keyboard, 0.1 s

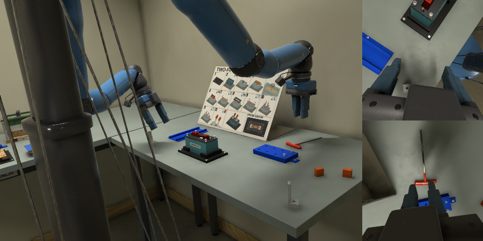R 401 321 1080, 0 100 0, 51 0 -86, 22. L -120 330 1174, 38 90 -22, -49 0 -87, 80. Base. Camera 1238, -3 27 96, 99 10 0

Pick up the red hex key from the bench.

R> d4 w1 e1
